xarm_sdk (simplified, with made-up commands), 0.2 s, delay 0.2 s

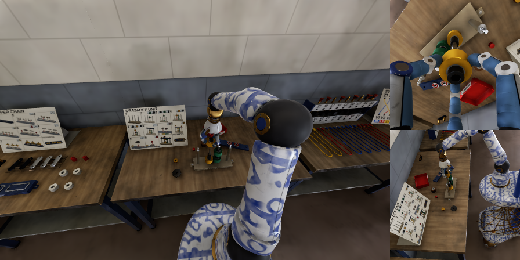R 502 17 1084, 0 0 -100, 93 36 0, 44, tips 0 -30 146, 26 15 146, -25 15 146. Base. Camera 23 145 1621, 73 -6 -68, -8 -100 0
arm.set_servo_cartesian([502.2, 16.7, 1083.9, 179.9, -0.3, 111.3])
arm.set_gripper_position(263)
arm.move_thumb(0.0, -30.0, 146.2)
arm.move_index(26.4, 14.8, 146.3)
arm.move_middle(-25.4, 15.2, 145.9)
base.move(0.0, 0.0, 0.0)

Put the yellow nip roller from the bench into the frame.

arm.set_servo_cartesian([502.9, 15.9, 1074.3, 179.9, -0.3, 111.3])
arm.set_gripper_position(173)
arm.move_thumb(0.0, -21.6, 143.5)
arm.move_index(17.0, 8.4, 143.1)
arm.move_middle(-16.0, 9.3, 142.3)
base.move(0.1, 0.0, 0.0)
